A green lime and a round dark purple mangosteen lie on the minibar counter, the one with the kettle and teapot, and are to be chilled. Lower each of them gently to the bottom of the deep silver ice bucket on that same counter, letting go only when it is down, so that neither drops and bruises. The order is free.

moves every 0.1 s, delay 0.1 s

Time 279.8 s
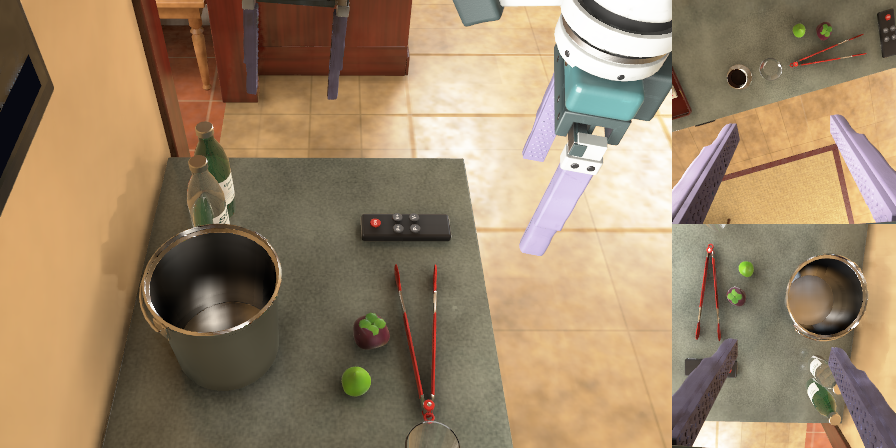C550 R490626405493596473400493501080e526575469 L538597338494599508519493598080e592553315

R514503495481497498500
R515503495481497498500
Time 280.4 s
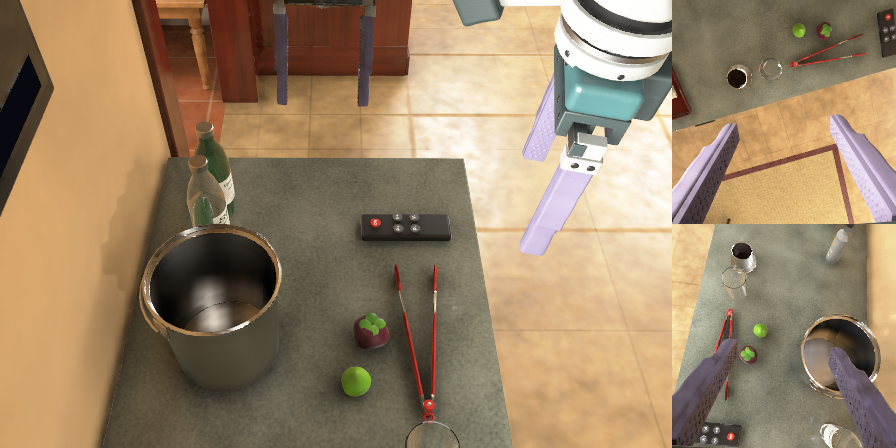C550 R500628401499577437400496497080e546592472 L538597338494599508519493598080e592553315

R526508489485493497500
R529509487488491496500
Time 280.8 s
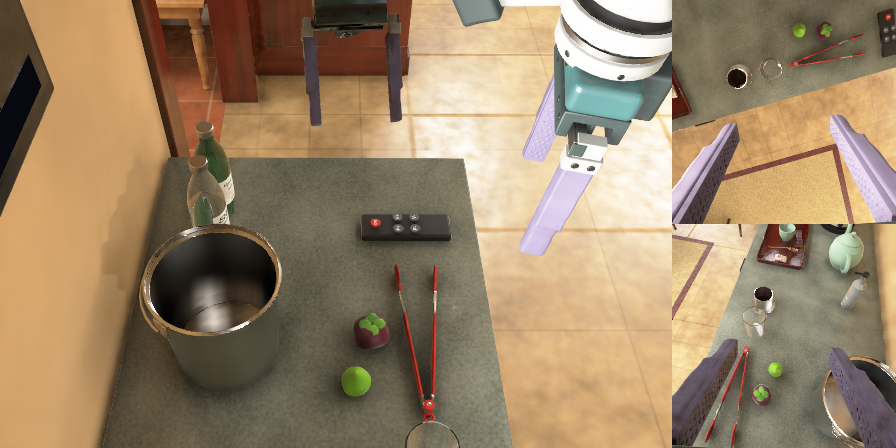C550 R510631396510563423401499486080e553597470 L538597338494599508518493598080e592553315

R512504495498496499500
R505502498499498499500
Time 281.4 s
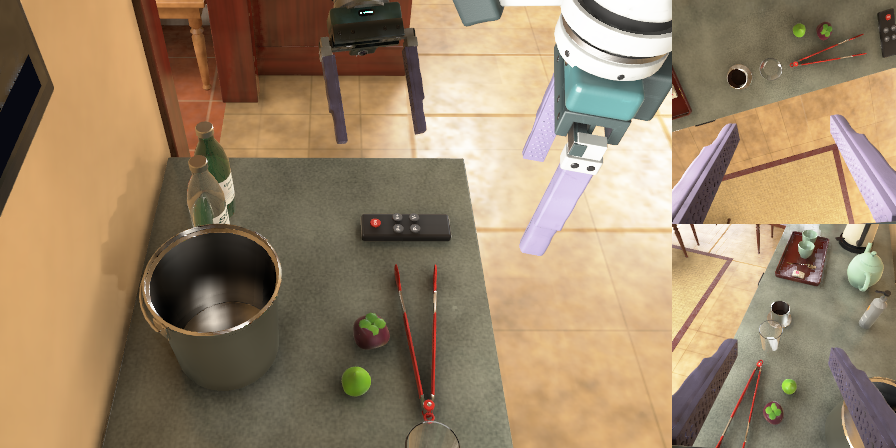C550 R515633395515560421402500482080e554597469 L538597338494599508519493598080e592553315

R499505500e498503501 L500505500e500505500
R500509500e499508501 L500509500e500509500
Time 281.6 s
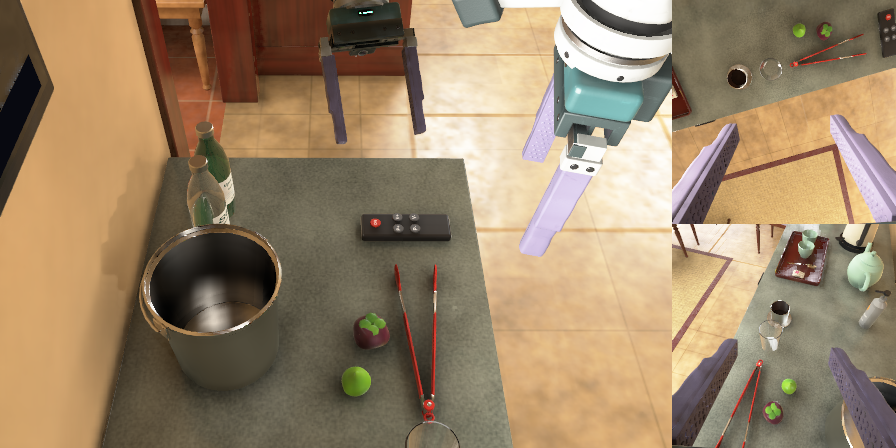C550 R514633395515560421402500482080e554598469 L538598338494599508519493598080e592554315

R501513500e500513501 L500512500e500513500
R500516500e500517500 L500516500e500516500
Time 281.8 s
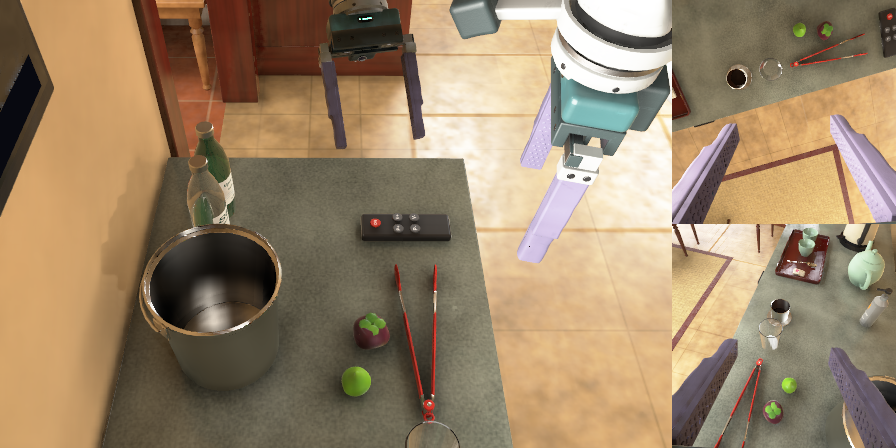C550 R515636395515560421402500482080e554600470 L538600338494599508518493598080e592556315

R500520500e500520500 L500520500e500520500
R500524500e500522499 L500524500e500523500
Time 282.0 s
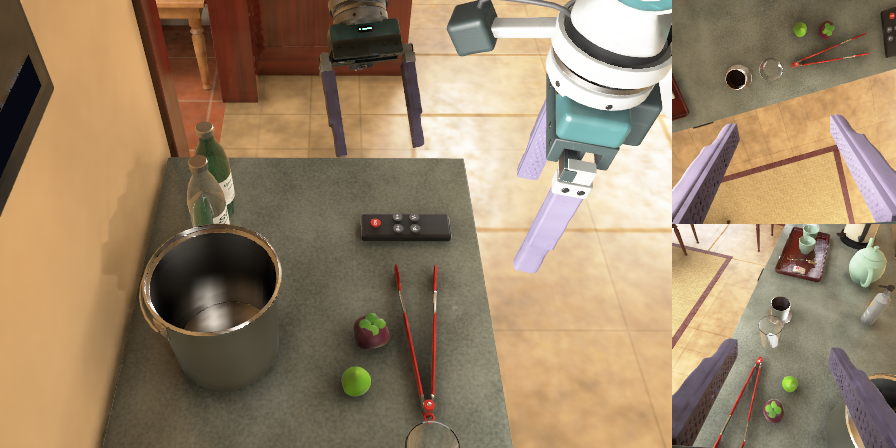C550 R515640395515560421402500482080e554604470 L538604338494599508519493598080e592560315

R500527500e500522499 L500526500e500524499
R500524500e500522499 L500524500e500523500
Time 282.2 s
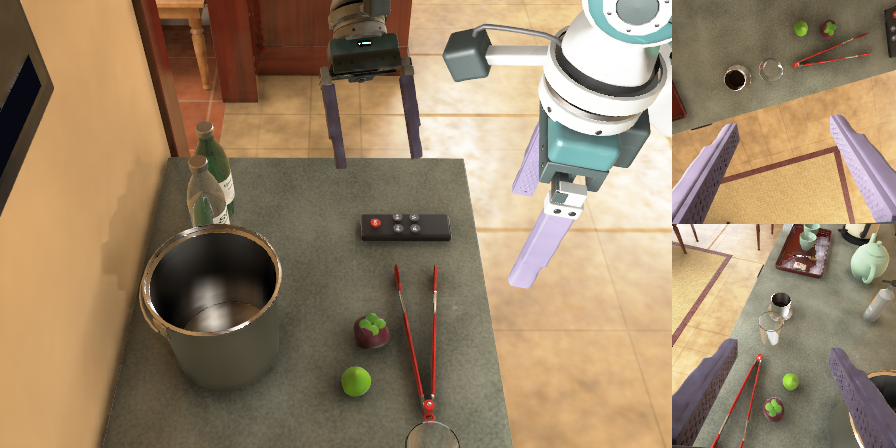C550 R515646395515560421402500482080e554609469 L538610338494599508519493598080e592565315

R500522500e500522500 L500523500e500522500
R500521500e500522500 L500521500e500522500
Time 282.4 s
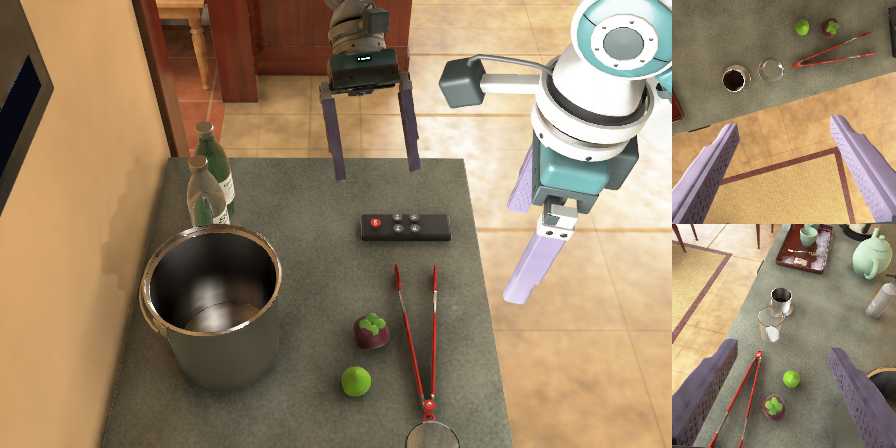C550 R515650394515560421402500482080e554614469 L538615338494599508518493598080e592570315

R500522500e500521500 L500521500e500521500
R500520500e500520500 L500520500e500520500
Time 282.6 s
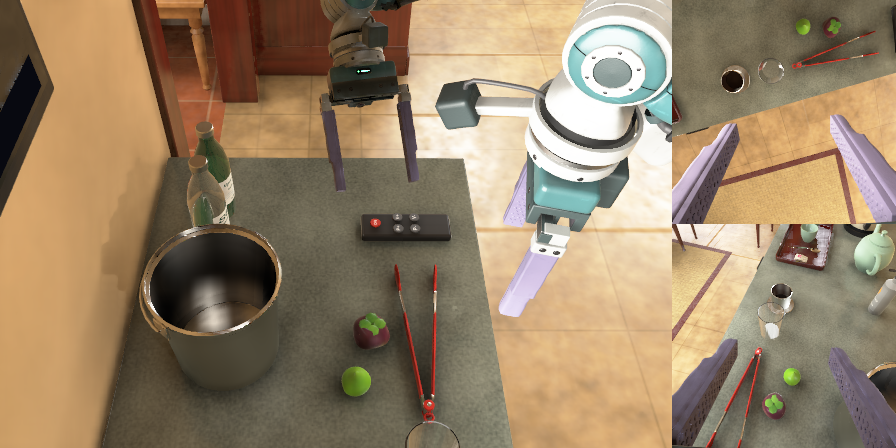C550 R515655395515560421402500482080e554618469 L538619338494599508518493598080e592574315

R500521500e500521500 L500521500e500521500
R500520500e500521500 L500520500e500521500
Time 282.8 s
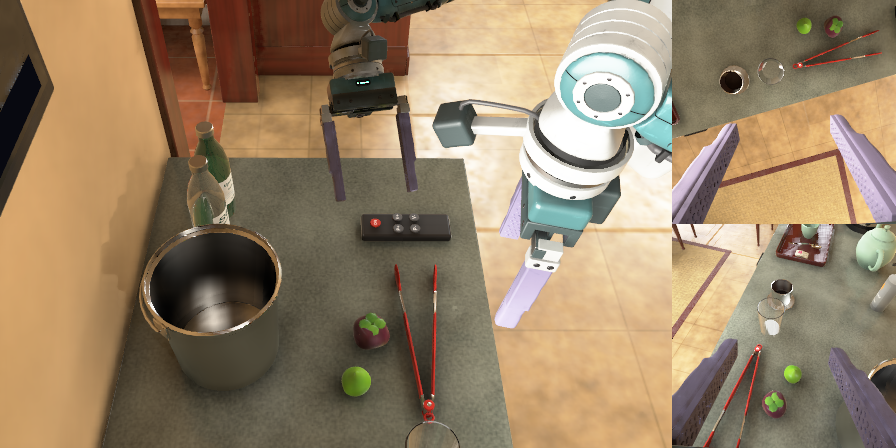C550 R515659394515560421402500482080e554622469 L538623338494599508519493598080e592579315

R500522500e500521500 L500522500e500521500
R500521500e500521500 L500521500e500520500
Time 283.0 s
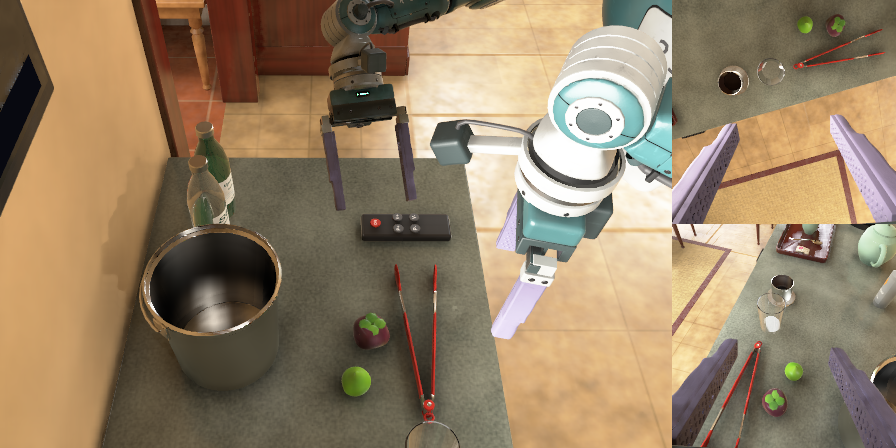C550 R515664394515560421402500482080e554627469 L538628338494599508519493598080e592583315

R500520500e500521500 L500520500e500521500
R500520500e500521500 L500520500e500521500
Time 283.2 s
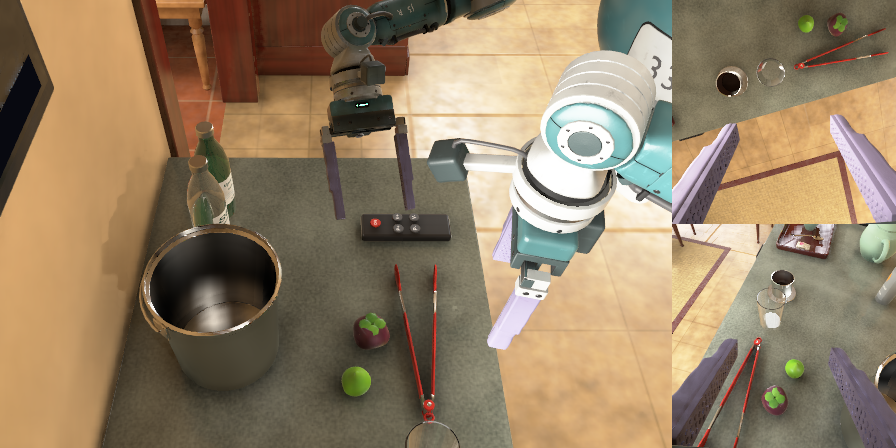C550 R515668395515560421402500482080e554631469 L538632338494599508519493598080e592587315

R500520500e500520500 L500520500e500521500
R500520500e500520500 L500520500e500520500
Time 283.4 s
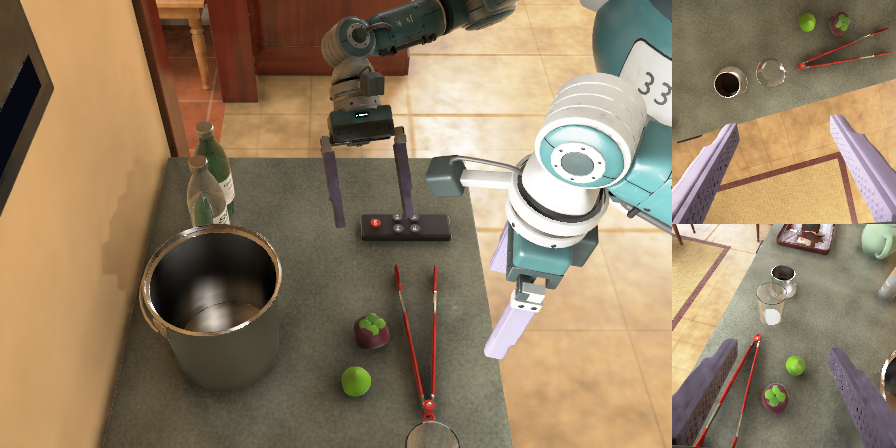C550 R515672394515560421402500482080e554635469 L538636338494599508518493598080e592592315

R500521500e500521500 L500521500e500520500
R500521500e500521500 L500521500e500521500
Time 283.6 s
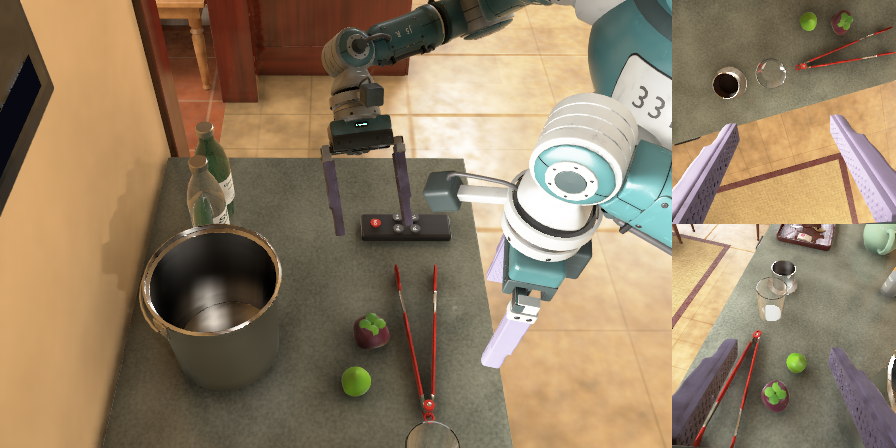C550 R515677395515560421402500482080e554640469 L538641338494599508519493598080e592596315

R500520500e499520500 L500520500e500520500
R500519500e499520501 L500519500e500520500
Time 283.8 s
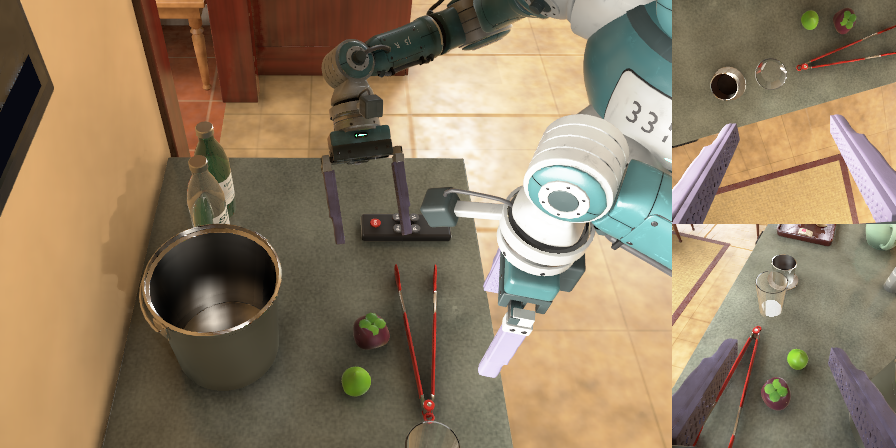C550 R515682394515560421402500482080e554644469 L538646338494599508519493598080e592600315

R500521500e500522500 L500521500e500521500
R500523500e500522500 L500522500e500522500
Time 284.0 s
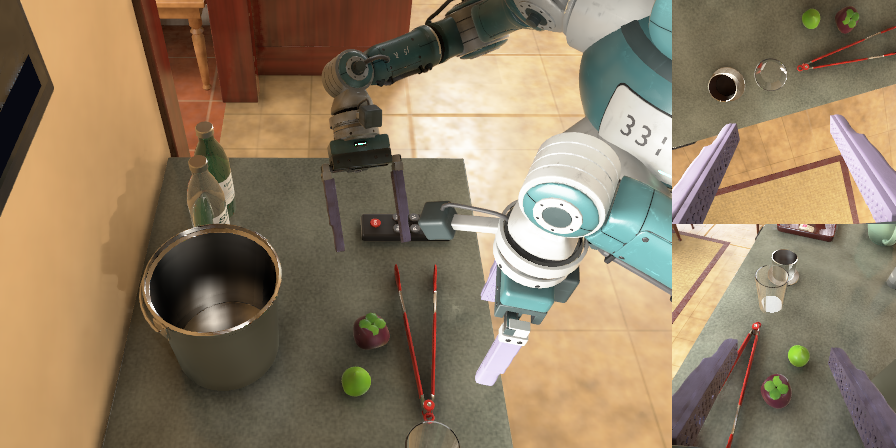C550 R515685394515560421402500482080e554648469 L538649338494599508519493598080e592605315

R500523500e500522500 L500523500e500522500
R500522500e500522500 L500523500e500523500
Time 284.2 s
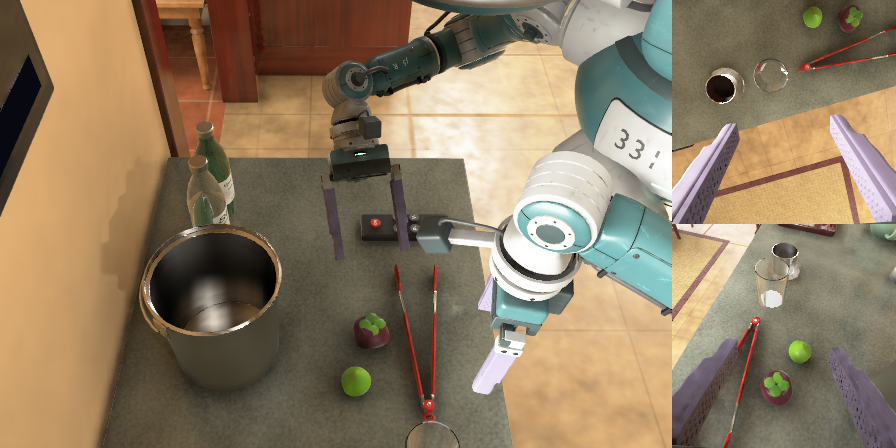C550 R515690394515560421402500482080e554653469 L538654338494599508519493598080e592609315

R500521500e500522500 L500522500e500522500
R500521500e500522500 L500521500e500521500
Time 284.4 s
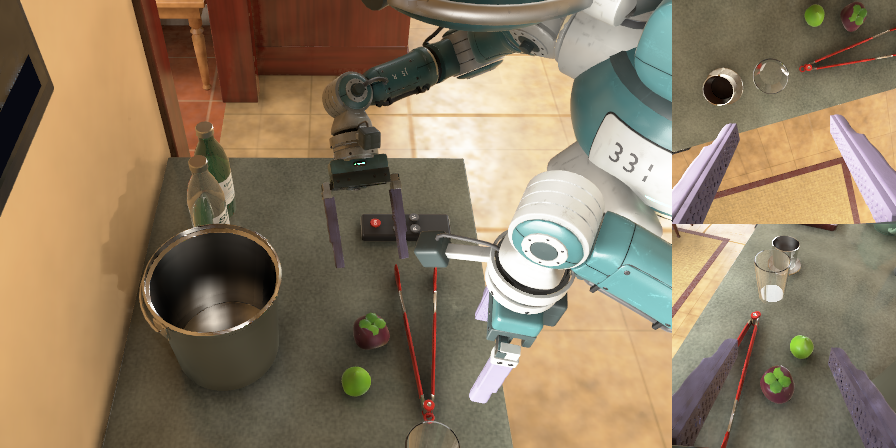C550 R515694394515560421402500482080e554658469 L538659338494599508518493598080e592614315

R500521500e500522500 L500521500e500521500
R500522500e500522500 L500522500e500522500
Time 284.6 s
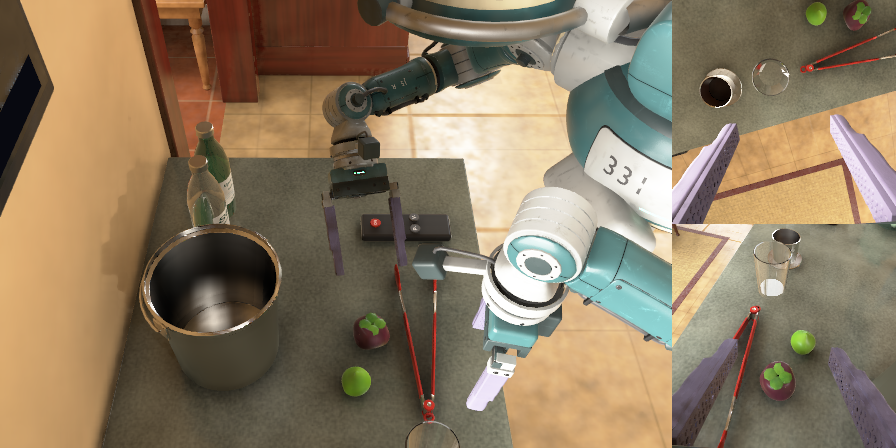C550 R515700394515560421402500482080e554662469 L538664338494599508519493598080e592618315

R500523500e500522500 L500523500e500523500
R500522500e500522500 L500522500e500522500
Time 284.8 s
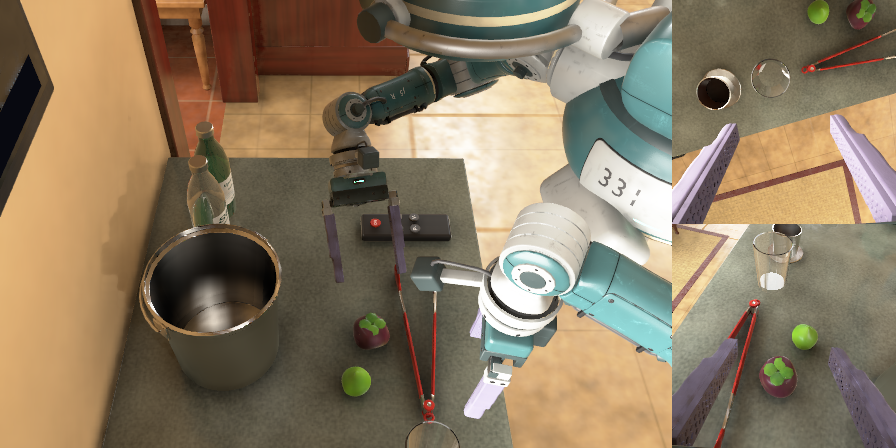C550 R515704394515560421402500482080e554667469 L538668338494599508518493598080e592623315

R500521500e500521500 L500521500e500521500
R500520500e500521500 L500519500e500520500
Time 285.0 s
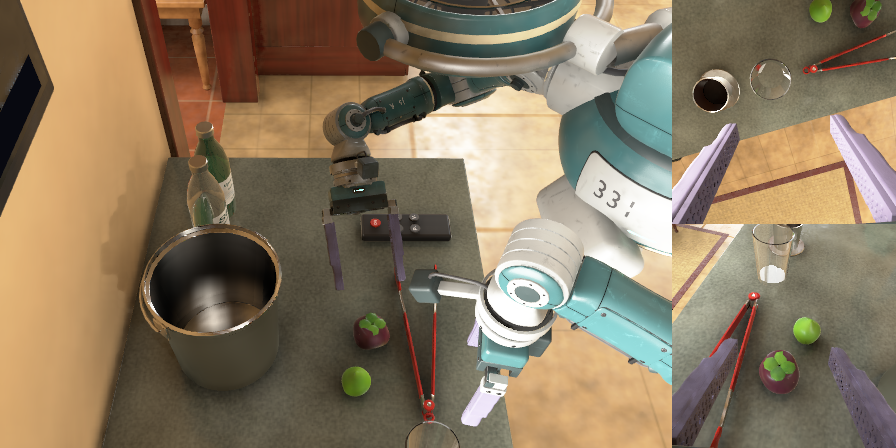C550 R515708394515560421402500482080e554671469 L538672338494599508519493598080e592627315

R500517500e499520501 L500517500e500519501
R500513500e499517502 L500513500e499516501
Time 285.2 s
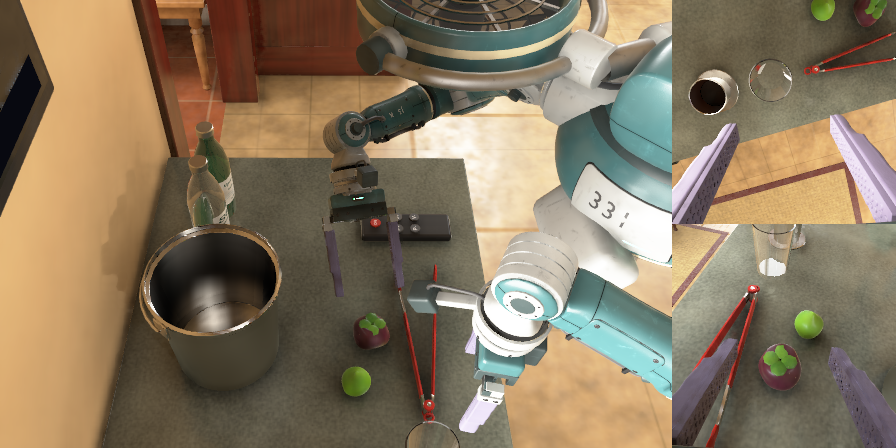C550 R515712394515560421402500482080e554675469 L539676338494599508519493598080e592631315

R500509500e499511501 L500509500e499511501
R500505500e500505500 L500505500
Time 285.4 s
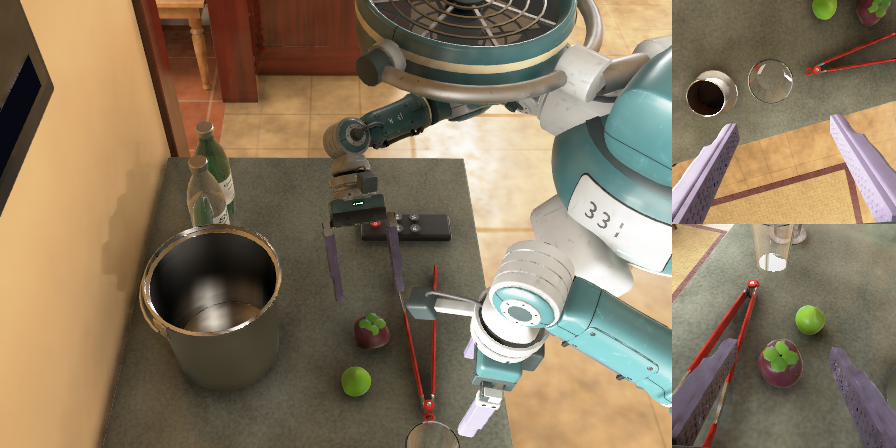C550 R515714394515560421402500482080e554678470 L539678338494599508519493598080e592634315

Re500501499 L500502500
hold
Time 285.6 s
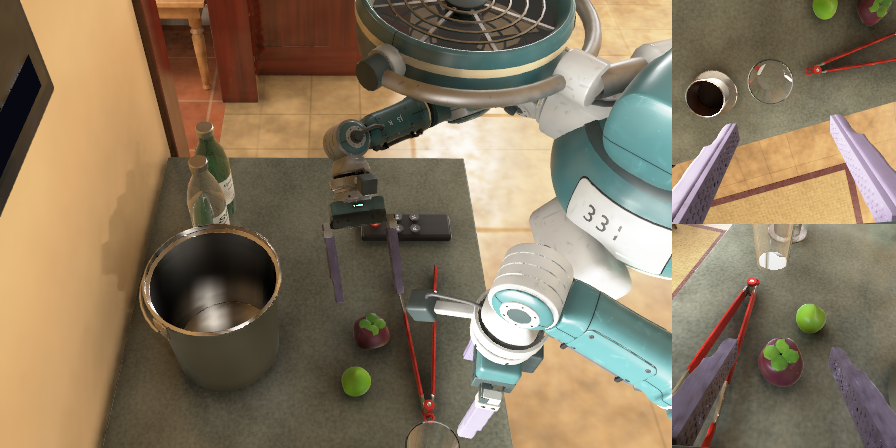C550 R515714394515560421402500482080e554678470 L538678338494599508519493598080e592634315

hold
hold
R500501500500500500494
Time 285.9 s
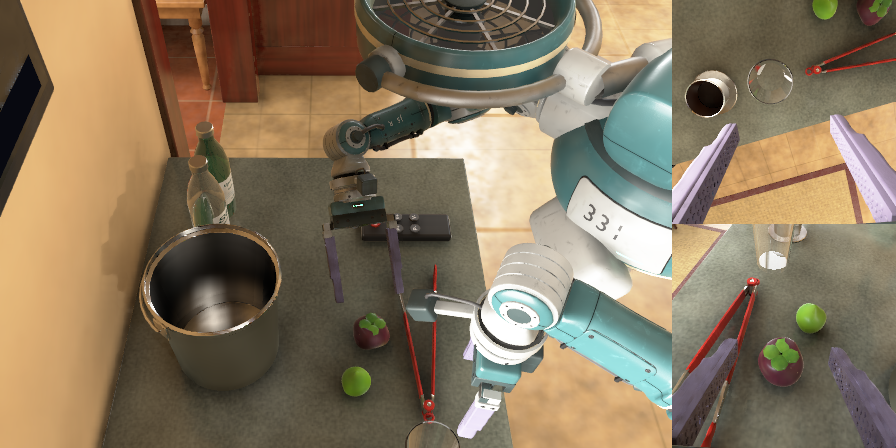C550 R515714394515560421402500482080e554678470 L539678338494599508519493598080e592634315

R500504498
R501509496
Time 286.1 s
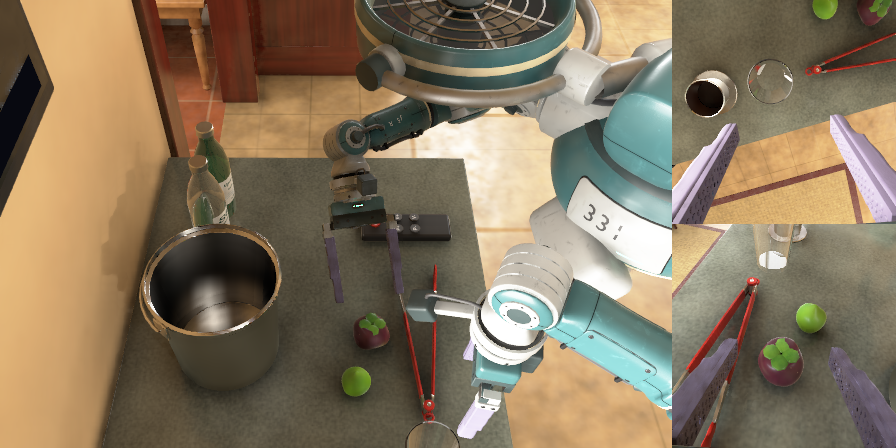C550 R515715394515560421402500482080e554679469 L539678338494599508519493598080e592634315

R502516493
R502522492
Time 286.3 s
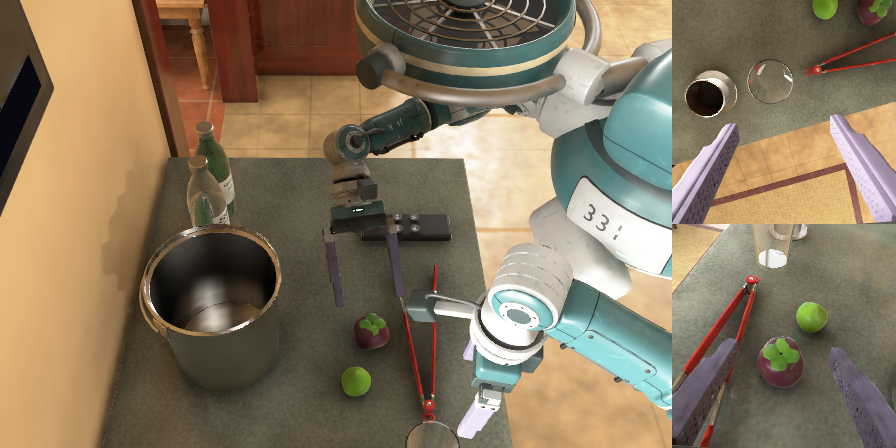C550 R515718393515560421402500481074e554680468 L539678338494599508519493598080e592634315

R502525491
R502525491
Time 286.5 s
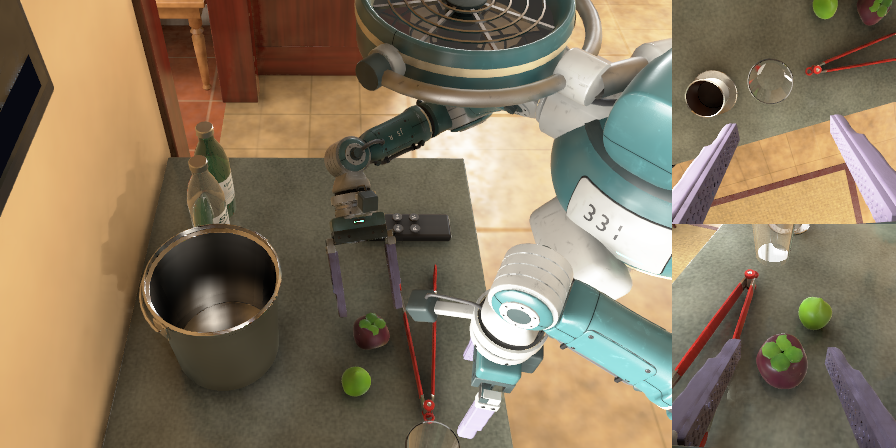C550 R515723391515560421402500481074e554681466 L539678338494599508518493598080e592634315

R502524491
R502522493501500500494
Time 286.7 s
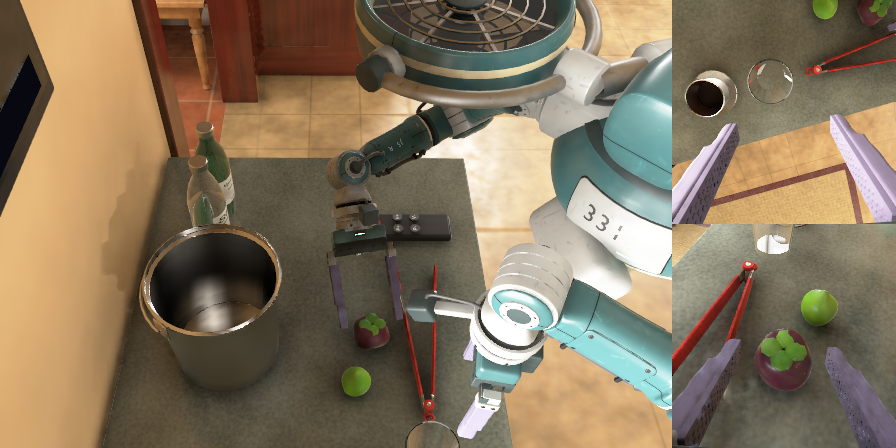C550 R516728389515560421402500481074e554683464 L539678338494599508519493598080e592634315

R501516495
R500511497501500500494
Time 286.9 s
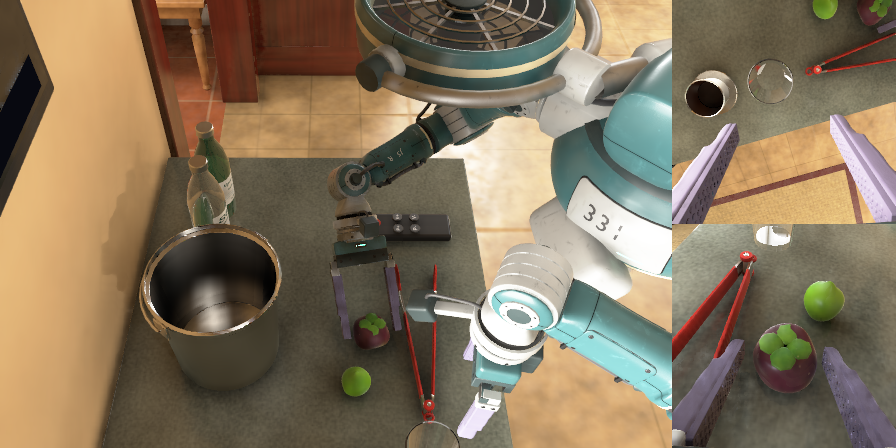C550 R516731388515560422402500481068e554684463 L539678338494599508519493598080e592634315

R500506498
R500502499500500500494
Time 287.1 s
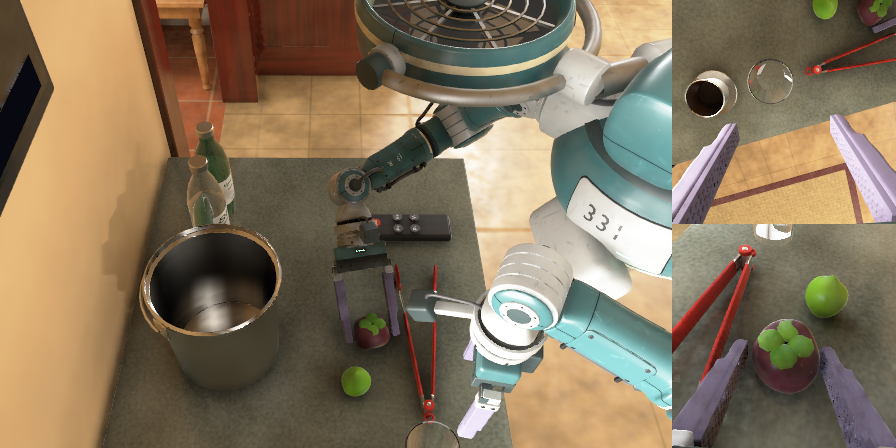C550 R516733387515560422402500481062e554685462 L538678338494599508519493598080e592634315

hold
R500500501500500500494
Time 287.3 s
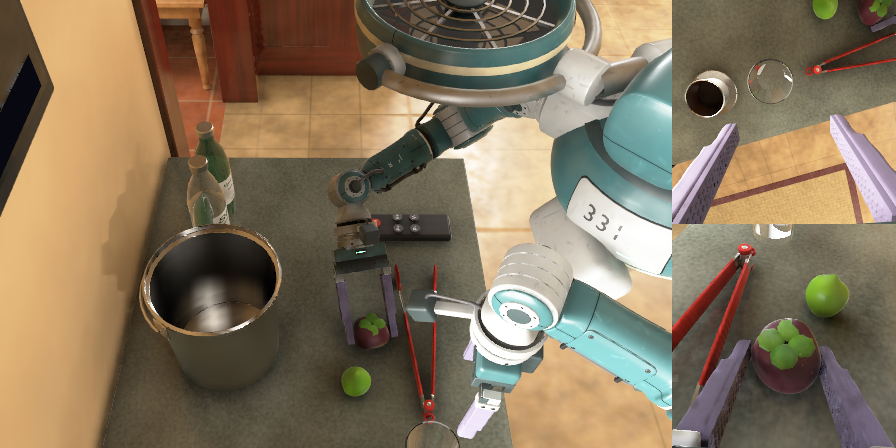C550 R516733387515560422402500481057e554685462 L539678338494599508519493598080e592634315

hold
R500500500
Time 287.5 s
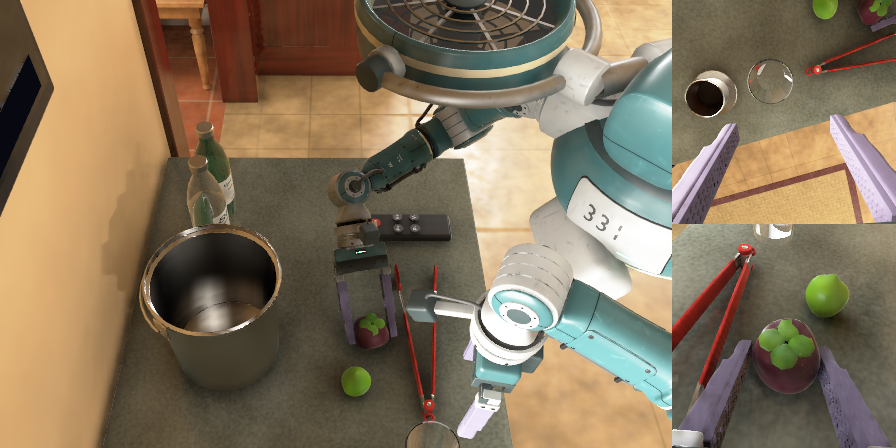C550 R516733387515560422402500481054e554685462 L539678338494599508519493598080e592634315

hold
R500500500500500501494
hold
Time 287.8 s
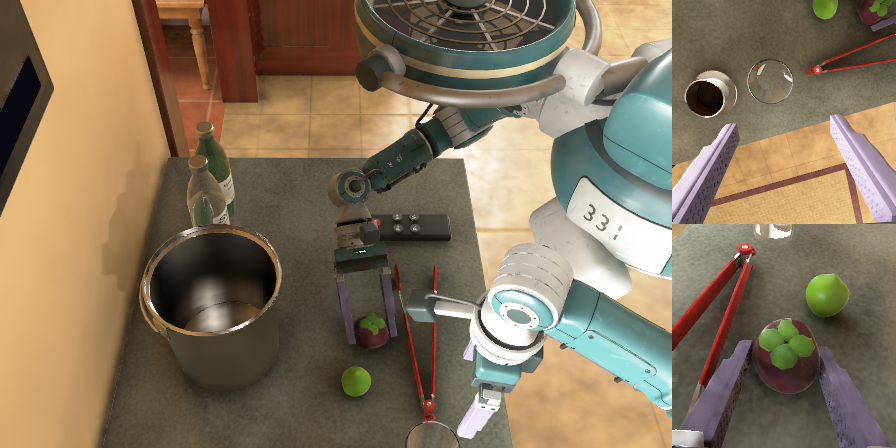C550 R516733387515560422402500481054e554685462 L539678338494599508519493598080e592634315

hold
R500493500
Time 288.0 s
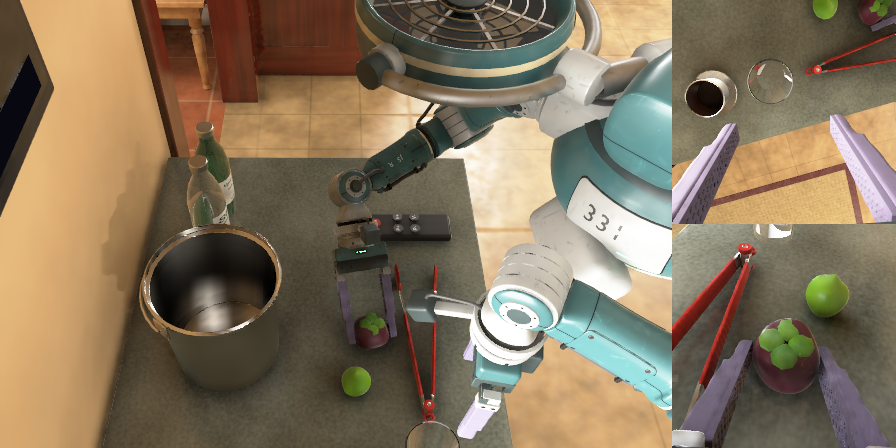C550 R516733387515560422402500481054e554685462 L539678338494599508519493598080e592634315

R500486500
R499476500
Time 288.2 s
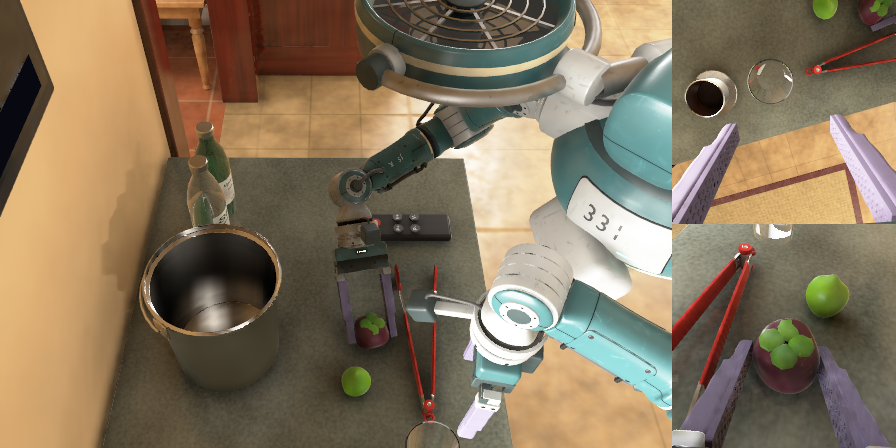C550 R516731387515561422402500481054e554684463 L539678338494599508519493598080e592634315

R500470500
R500472500e498495506
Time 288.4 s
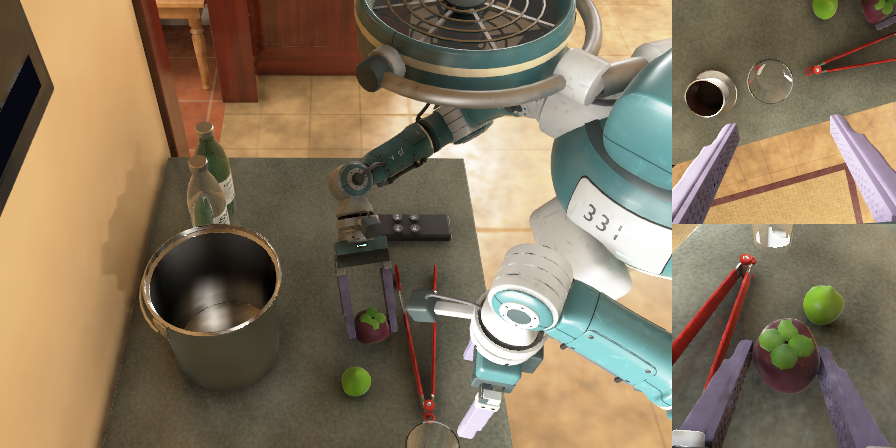C550 R516726387514561422402499481054e553682465 L539678338494599508519493598080e592634315

R500479500499500499500
R500488499
